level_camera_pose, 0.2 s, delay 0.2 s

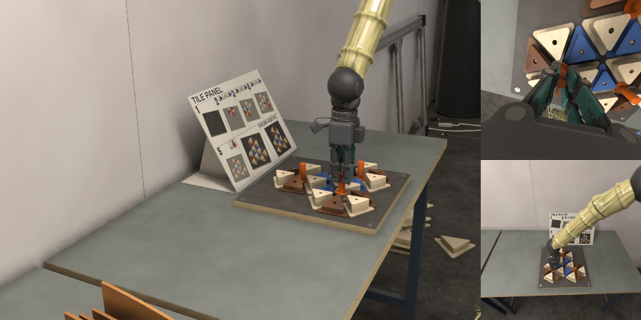R 246 528 1284, 0 100 -1, 44 0 90, 14. Base. Camera 625, -1 35 94, 100 3 0
R561632571500600499544500590014 B500500500

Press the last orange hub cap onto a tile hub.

R562633571501600500544500590000
